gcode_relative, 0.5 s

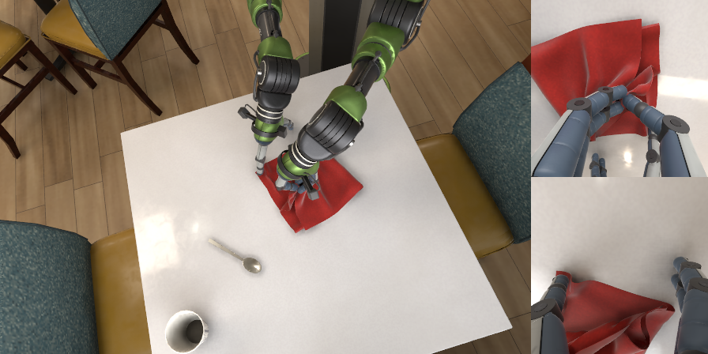R 526 66 18, -4 0 -100, -100 1 4, 126, tips 0 -75 146, 12 74 147, -12 74 147. L 606 183 60, 0 1 -100, 73 -69 0, 0, tips 0 13 145, 12 1 146, -12 -1 146. Camera 886 342 879, -29 -27 -92, -48 87 -10

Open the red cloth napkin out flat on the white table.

T2 G91 G1 X3.0 Y42.3 Z36.9
